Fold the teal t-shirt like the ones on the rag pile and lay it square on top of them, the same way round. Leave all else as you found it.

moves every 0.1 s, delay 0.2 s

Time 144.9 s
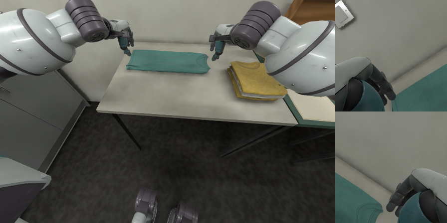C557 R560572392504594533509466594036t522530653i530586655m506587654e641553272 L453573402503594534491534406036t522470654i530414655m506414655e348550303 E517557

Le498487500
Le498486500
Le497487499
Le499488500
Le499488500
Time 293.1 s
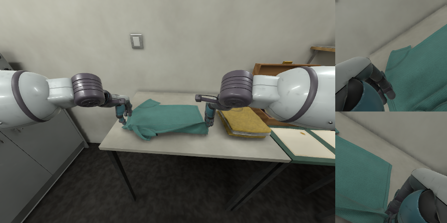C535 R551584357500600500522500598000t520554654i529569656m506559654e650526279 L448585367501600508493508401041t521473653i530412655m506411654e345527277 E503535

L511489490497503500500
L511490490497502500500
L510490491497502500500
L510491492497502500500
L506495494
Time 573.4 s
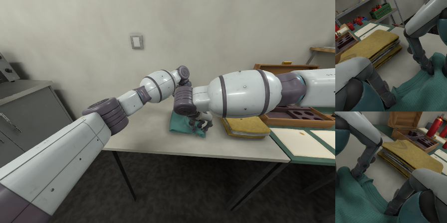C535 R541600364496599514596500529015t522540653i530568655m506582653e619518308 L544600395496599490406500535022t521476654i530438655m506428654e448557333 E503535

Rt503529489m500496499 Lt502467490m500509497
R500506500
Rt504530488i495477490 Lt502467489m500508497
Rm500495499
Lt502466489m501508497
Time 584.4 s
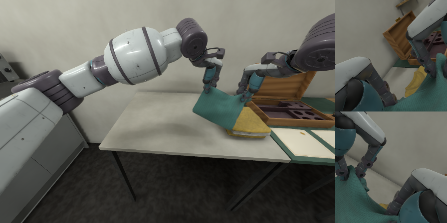C535 R581548360495598518508483598008t521543654i529568656m506575652e665519246 L553548375517598509433518428006t517464653i531440654m506436654e416533330 E503535

R529499503500488501500 L524499489500488500500
R527499503499488501500 L524500490500489501500
R526499503499489500500e504503485 L523500491499490501500e531490504
R524499503499490500500 L522499491499490500500e529490503
R522499503500492500500 L520499493500491500500e528491502
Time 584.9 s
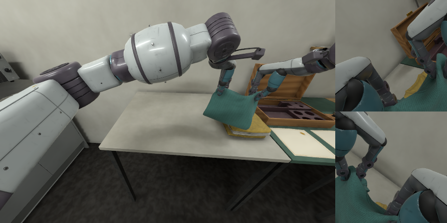C535 R596548361491598515487484598008t521543654i529569656m506574652e669524235 L565548370514598512449517416006t517464653i531441654m506436655e430528333 E503535

R520500503500493501500 L518500494500492500500e525492501
R518500503500493501500 L517500495500493501500
R517501503499494500500 L516501495500494501500
R516502503499494500500 L515502496500495500500
R515502503499494500500 L514502497499495500500
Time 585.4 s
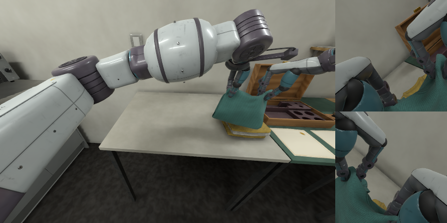C535 R606548362489598513474484595008t522543654i529569656m506574652e670526230 L575548366511598513462516409006t516464653i531441654m506436655e443524334 E503535

R514503503500495500500 L514502497499495500500
R514503502500495500500 L514503496500495500500
R513504501499496500500 L513504497500495500500
R512503502499496500500 L512504497500496500500e515497499
R511504502499496500500 L511504498499496500500e513497499
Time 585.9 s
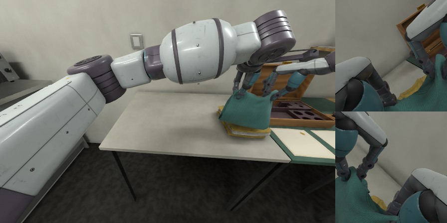C535 R614549363488599511465485592008t522543654i529569656m506574652e671527229 L582549365511599513470516406005t516464653i531441654m506436655e453524334 E503535

R510504502499496500500 L510504498499496500500
R509504502499497500500 L510504498499497500500
R509504501499498500500 L509504497500498500500
R508505501499498500500 L507505498500498500500
R507504501500498500500 L507504499500498500500
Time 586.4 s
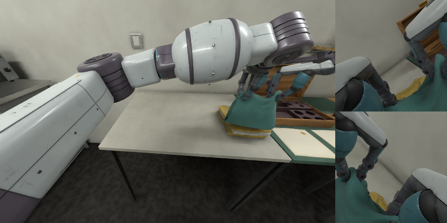C535 R619551364487599509460487591008t522543654i529569656m506574652e670527230 L587551363510599512475514404005t516464653i531441654m506435655e460522333 E503535

R506504501500498499500 L507504499499498500500
R506504500e500498499 L506504499
R505504500499499500500e500498499 L505504500
Re500498499 L502502500500499500500
hold
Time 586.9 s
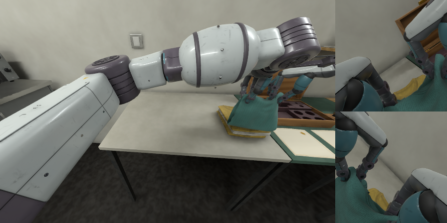C535 R623554364487599508457487590008t522543654i529569656m506574652e670528230 L590554363509599512478514403005t516464653i531441654m506435655e464524333 E503535

hold
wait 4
R503501500 L503501500499500500500
R506502500 L505502501
R508503501 L507503500499501499500e505496499
R507504501499500500500 L507504500499501499500e503493499
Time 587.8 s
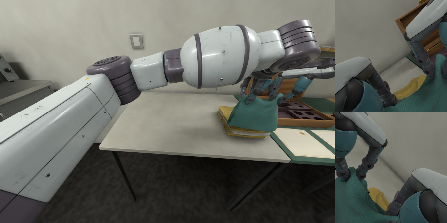C535 R623554364487599507457488589008t522543654i529569656m506574652e671528230 L591554363509599511479513403005t516464653i531441654m506435655e466524333 E503535

R506505500 L506504500499500500500e505489498
R505506500498500500500 L506505501498500500500e506490498
R506505501 L506504501e505489498
R505506502498500500500 L505506501498500500500e501493499
R504506502498500499500e500499503 L503506502e501493499
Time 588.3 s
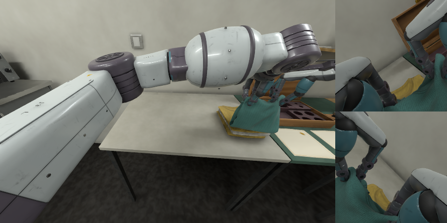C535 R627557364487599506457489590008t522543654i529569656m506574652e671528230 L595557363510599509478511403005t516464653i531441654m506435655e468521332 E503535

R502507502 L502507503498499499500e499494499
R501506504498499500500 L501505504498500499500e500494499
R500509505 L499509505498500500500
R500508510498500500500 L500509509498500500500
R499510512498500499500 L499510512498500500500
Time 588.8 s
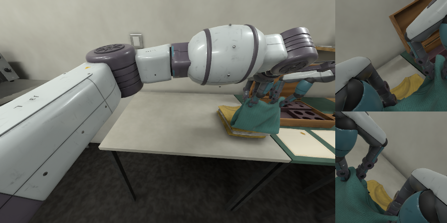C535 R629559365487599503457492590008t522543654i529569656m506574652e670528232 L596559364510599506478508403005t516464653i531441654m506435655e469517331 E503535

R498509512498500499500 L498509513498500499500
R498508511 L498508512498500499500
R498507510499500500500 L498507510498499500500
R499507510498500500500 L499506509
R499506509 L498506509499500500500
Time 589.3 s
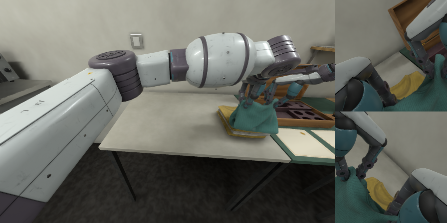C535 R628564370487599500457495590008t522543654i529569656m506574652e669527237 L596564368510599503478505403005t516464653i531441654m506436655e468520332 E503535

R498506509 L498506510
R498505508499500499500 L497505509499500499500
R498504508 L498505507499500500500
R498504507499500500500 L498504506499500500500
R498504506 L498504506
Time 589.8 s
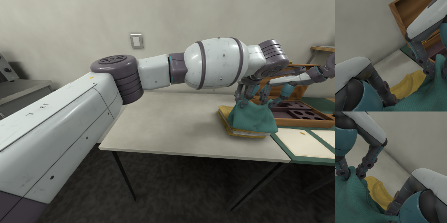C535 R627567375487599497457497590008t522543654i529568656m506574652e667527243 L595567374510599501478503403005t516464653i531441654m506436655e468523332 E503535

hold
hold
hold
hold
hold
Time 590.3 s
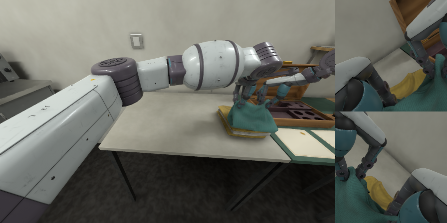C535 R626569377487599496457498590008t522543654i529568656m506574652e667527245 L594569376510599500478502403005t516464653i531441654m506436655e467524332 E503535

hold
R499503503499499500500 L499502503499499500500
R499505506 L498505506
R498507508 L498507508498500501500e501502500
R497508508499500500500 L498508509e501502500
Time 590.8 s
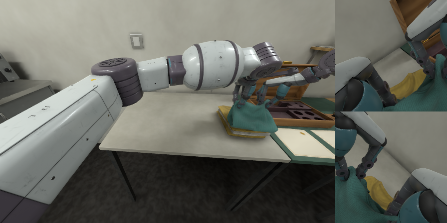C535 R626569378487599496457498590008t522543654i529568656m506574652e666527246 L594569376510599499478501402005t516464653i531441654m506436655e467525333 E503535

R497508508 L498508508499500500500e498502500
R498508508 L497509508
R498509508 L497509508
R498510508499500499500 L498510508
R498510507 L498510507
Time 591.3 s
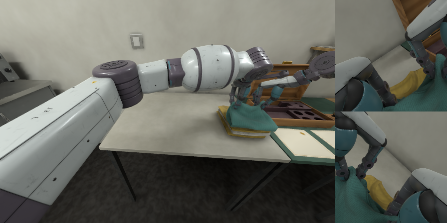C535 R625573382487599495457499590008t522543654i529568656m506574652e665527250 L593573381510599498478500402005t516464653i531441654m506436655e467526333 E503535

R498509506 L498509506
R498508505 L498508505
R499508505 L499508505
R499508504 L499508504
R499508504 L499508504
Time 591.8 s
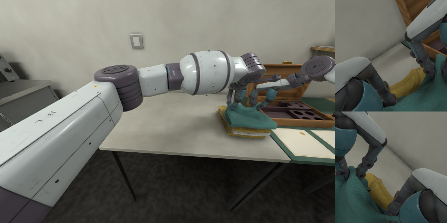C535 R624578385488599494457501590008t522543654i529568656m506574652e664528254 L592578384510599497478500402005t516464653i531441654m506436655e467529333 E503535

R499507503 L499508503
R499506503 L499507503
R499506502 L499506502
R500506502e499497502 L499505502
Re500499499 L500505501
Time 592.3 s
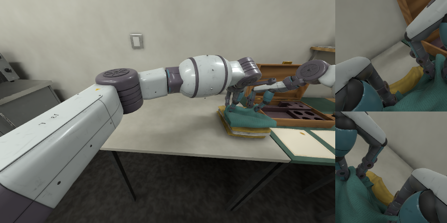C535 R624582387488599494457500590008t522543654i529568656m506574652e663529256 L591581386510599498478500402005t516464653i531441654m506436655e467532333 E503535

hold
hold
hold
hold
hold
hold
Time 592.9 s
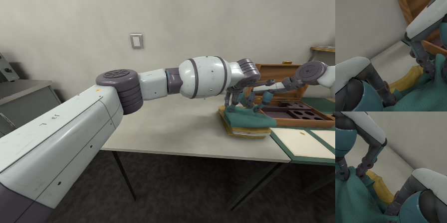C535 R624582387488599494457500590008t522543654i529568656m506574652e663529256 L591582386510599497478500402005t516464653i531441654m506436655e467532333 E503535

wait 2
Rt503534486m500496499 Lt508468490
Rt502520492i500486494m500503500 L500502501t507480495i498505497m500499498
R501502502t500493499i501513500m499516502 L500502502t506503500i499480502m500483500
R501502503t500475500i501530499m500522502 L500502503t505520501i500462501m500469500
R500502504t500470500i501529498m500520502 L501501504t505524501i500466500
R500501503t500471499i501525497m500518501 L501501503t503523500i499474498m500481500
R500500503t499481498i500509498m500510500 L501500502t502515499i499488499m500490500
R500499502t499488498i500502500m500503500 L500500501i500496500m500495500
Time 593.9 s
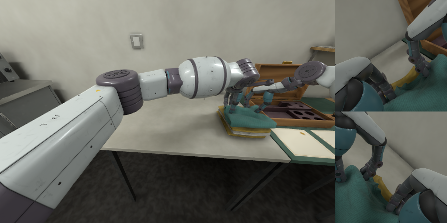C535 R624583388488599494457501590037t522531653i530586656m506591654e662529257 L591583386510599497478500402037t520472653i530416656m506414655e467533333 E503535

R500500502t499499500m500498500 L500499502t500505499
R500501502t500510501i500495500 L500500502t500501499
R500501503t501524500i500488499m500495499 L500500503t499498500m500501500
R500501503t502533497i500482498m500492499 Lt499489501i500503500m500502500
R500501502t502527496i500484498m500490498 L500501503t499497501i500501500m500500499
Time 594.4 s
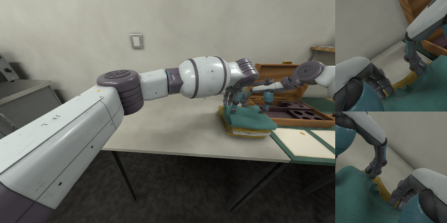C535 R624583389488599494457501590071t521510652i530600654m506601654e662529258 L591583388510599497478500402072t523492652i530399655m506400655e467533333 E503535

R500502502t501514498m500491499 Lt499495501m500499500
R500502502t500501501i500496500m500493500 L500502503i500499500
R500502503t499495502i500500501m500495501 Lt500497500
R500501503t499494502 L500502503
R500501503m500497500 L501501502t500498500
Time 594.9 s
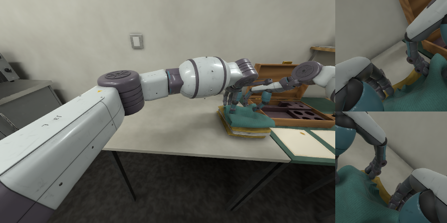C535 R624583390488599494457501590025t523540650i530581652m506589653e661529259 L591583389510599497478500402066t521486653i530400655m506400654e468533333 E503535

R500502502t499497501i500500501m500498500 L501501503
R500502502t499498501 L500501502
R501501502t500498501i500500501 L500502503
R501501503 L500502503t500498500
R500501503t500499500m500499501
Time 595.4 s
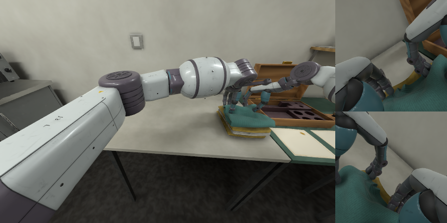C535 R624584391488599494457501590030t522534652i530582654m506585654e661530260 L592583390510599497478500402065t521485653i530400655m506399655e468534333 E503535

L500501502
hold
hold
hold
hold
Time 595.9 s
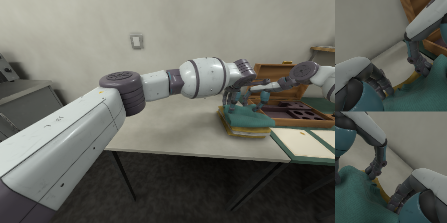C535 R624584392488599494457501590031t522532653i530582654m506584655e660530261 L592584391510599497478500402064t522484653i530400655m506399655e469534333 E503535

R500499501t499499500i500501500 L500498500
R500496502t499496500i500505500m500504500 L500495500
R500493503t499493500i500509500m500508500 L500493500t499499500
R500492502t499492500i500510500m500509500 L500492500
R500491502 L500491500
R500490501t500497500 L500490500t500501500
R500488501 L500489500
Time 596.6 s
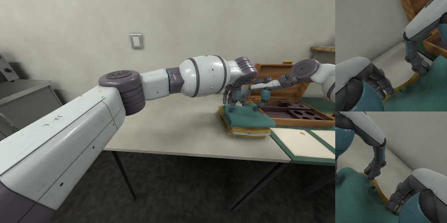C535 R624582393488599494457501590044t521526653i530590655m506591655e660529262 L591581391510599497478500402063t521483653i530400655m506399655e468533333 E503535

R501488500 L500488500
R501488498501501499500 L501488499500500501500
R500489496501502498500 L501489497
R500488494501503498500 L500488495500500502500e503488499
R500489492501503498500 L500488493501500502500
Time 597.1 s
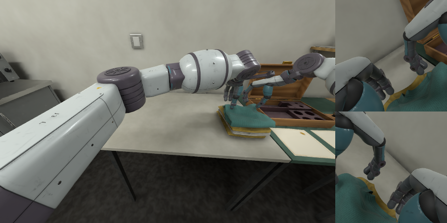C535 R624576393488599494458500591050t521523653i530593655m506593655e660528262 L592576391510599497478500402064t521484653i530400655m506399655e469530332 E503535

R501489490501503498500 L500488492501500502500
R501490489501502498500 L500490491500500502500
R501490490501502498500e505495488 L500491493500500502500
R500492491e505495490 L501492494
R500494494501501499500e502496493 L500495496
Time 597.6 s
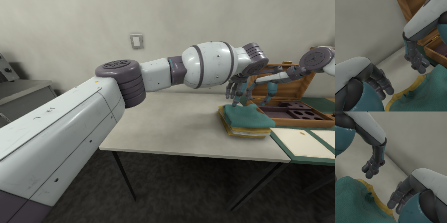C535 R624570389492600497462500593050t521523653i530593655m506593655e662526256 L591570387507600498478500402064t521484653i530400655m506399655e470525332 E503535

L500498498
hold
hold
hold
R501501501497499500500t500497500i500503500m500503500 L500501500498501501500
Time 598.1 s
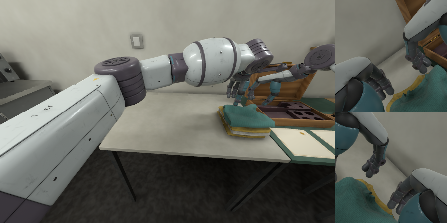C535 R624568387493600498464499593050t521523653i530593655m506593655e664525253 L591568386506600499478500402064t521484653i530400655m506399655e470524332 E503535

R503501501495498500500t500493500i500507500m500507500 L500501501496502500500
R504502502494497499500 L500502502494502500500e501499499
R505502502493497499500 L499503503494502500500e500495499
R504503502493496499500 L499503502493503500500e501494499
R504503502492496499500 L499504502492503500500
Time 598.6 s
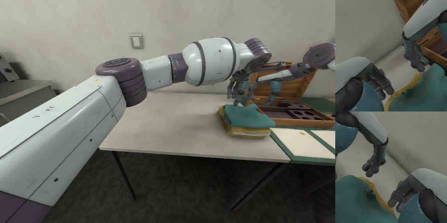C535 R625568387493600494462503592059t521519653i530597655m506598655e662524257 L591568386505600495477496403064t521484653i530400655m506399655e471524332 E503535

R504503502492496499500 L500504503492503500500e506501499
R503504503491496499500 L500505503492503500500e507502499
R503505503491496498500 L499506504492503500500
R502505503491496498500 L500506503492503500500
R501506502493497499500 L500507502494502500500
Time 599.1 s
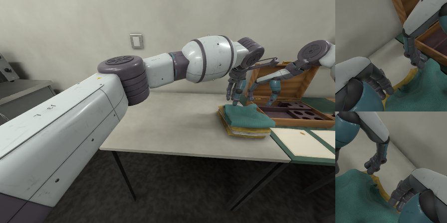C535 R628570387496598479455517588064t521516653i530600654m506600655e658523265 L591570386504598480472482406064t521484653i530400655m506399655e473523331 E503535

R501506501 L500506501
R501506501 L500506501
R500506501 L500507501
R500508501 L500508501
R500509501 L499509501
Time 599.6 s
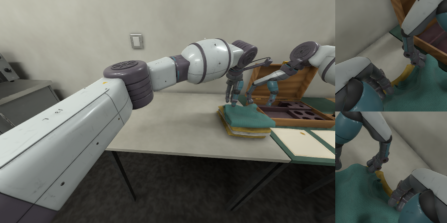C535 R628573388498595469452526584064t521516653i530600654m506600655e654522272 L591574387503596472469474409064t521484653i530400655m506399655e475526331 E503535

R501509501 L500509501
R500508501 L500508501
R500508501 L500508501
R500508500e500499501 L500508501
R500507500 L500508501
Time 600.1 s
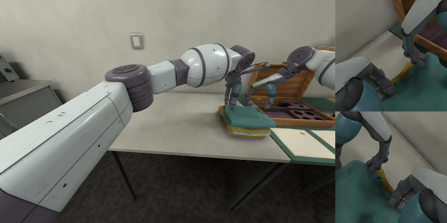C535 R628577388498595469452526584064t521516653i530600654m506600655e654524272 L591578387503596472469474408064t521484653i530400655m506399655e475529331 E503535

R500506500 L500506500
R500505500 L500504500
hold
Rm499500500
hold
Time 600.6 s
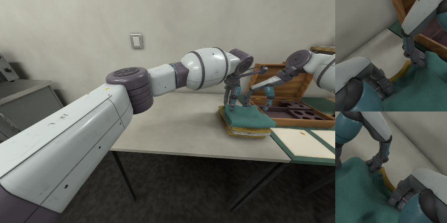C535 R628580388498595470452526584064t521516653i530600654m506600655e654524272 L591581388503596472469474408064t521484653i530400655m506399655e475531331 E503535

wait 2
R500501500 L500502500
R500502500 L500503500
Rm500501500 L500504500
L500503501
L500503501
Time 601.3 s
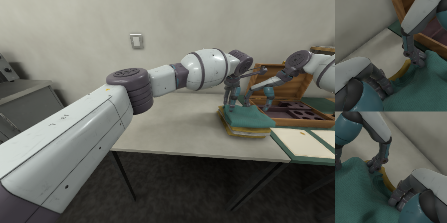C535 R628580388498595470452526584064t521516653i530600654m505600654e654524272 L591582388503596472469474408064t521484653i530400655m506399655e475531331 E503535

L500503500
hold
R500502501m501501500 L500502501
R500502503 L500502503
R500501504 L500502504
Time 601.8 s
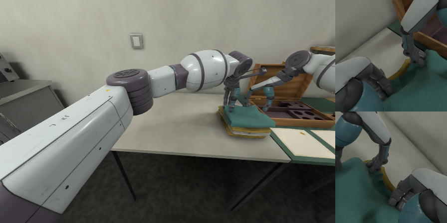C535 R628580388498595470452526584064t521516653i530600654m505600654e654525272 L591583388503596472469475408064t521484653i530400655m506400654e475532331 E503535

R500501504 L499502504
R500501504i499501500 L499501504
R499502504 L499501504
R499501504 L499501504m500497501
R499501503m499500500 L499502504
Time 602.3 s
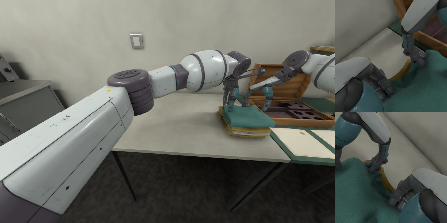C535 R628581390498595470452526584064t521516653i530600654m506601654e653525273 L591583389503596472469475408063t521484653i530400655m506401654e475532331 E503535

R500501503i501500500m499500500 L499501505
R500502504m499500501 L499501504m500497500
R500502504 L499502504
R500502504 L499502504
R500502504 L499501505m499497501
